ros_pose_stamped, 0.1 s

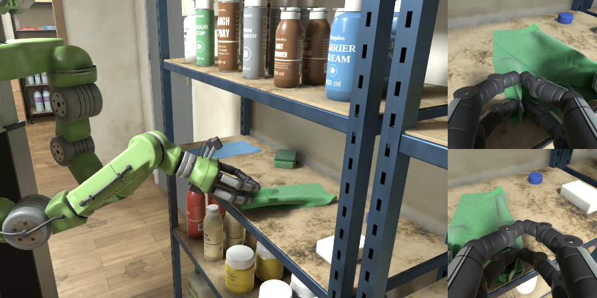R 644 72 68, 85 30 -42, 34 -94 0, 0, tips 18 -3 147, 18 6 149, -18 3 147, -18 -12 148. L 598 168 28, 88 26 -40, 29 -96 0, 0, tips 18 3 147, 18 -10 147, -18 -11 147, -18 7 147. Camera 818 -678 452, -28 90 -34, 95 30 0
right_pose: {position: {x: 0.6443, y: 0.0719, z: 0.0676}, orientation: {x: -0.831, y: -0.145, z: -0.529, w: 0.091}}
right_gripper: {position: 0.0000}
right_thumb: {thumb_x: 0.0184, thumb_y: -0.0028, thumb_z: 0.1473}
right_index: {index_x: 0.0184, index_y: 0.0061, index_z: 0.1486}
right_middle: {middle_x: -0.0184, middle_y: 0.0028, middle_z: 0.1469}
right_ring: {ring_x: -0.0184, ring_y: -0.0116, ring_z: 0.1476}
left_pose: {position: {x: 0.5981, y: 0.1678, z: 0.0282}, orientation: {x: -0.829, y: -0.122, z: -0.540, w: 0.080}}
left_gripper: {position: 0.0000}
left_thumb: {thumb_x: 0.0184, thumb_y: 0.0033, thumb_z: 0.1470}
left_index: {index_x: 0.0184, index_y: -0.0103, index_z: 0.1470}
left_middle: {middle_x: -0.0184, middle_y: -0.0108, middle_z: 0.1467}
left_ring: {ring_x: -0.0184, ring_y: 0.0066, ring_z: 0.1469}

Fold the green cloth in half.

right_pose: {position: {x: 0.6445, y: 0.0721, z: 0.0674}, orientation: {x: -0.831, y: -0.145, z: -0.529, w: 0.091}}
right_thumb: {thumb_x: 0.0184, thumb_y: 0.0266, thumb_z: 0.1276}
right_index: {index_x: 0.0184, index_y: -0.0368, index_z: 0.1157}
right_middle: {middle_x: -0.0184, middle_y: -0.0356, middle_z: 0.1179}
right_ring: {ring_x: -0.0184, ring_y: 0.0297, ring_z: 0.1197}
left_pose: {position: {x: 0.5973, y: 0.1707, z: 0.0354}, orientation: {x: -0.829, y: -0.121, z: -0.540, w: 0.080}}
left_gripper: {position: 0.0005}
left_thumb: {thumb_x: 0.0184, thumb_y: 0.0003, thumb_z: 0.1465}
left_index: {index_x: 0.0184, index_y: -0.0043, index_z: 0.1470}
left_middle: {middle_x: -0.0184, middle_y: -0.0058, middle_z: 0.1467}
left_ring: {ring_x: -0.0184, ring_y: 0.0006, ring_z: 0.1469}
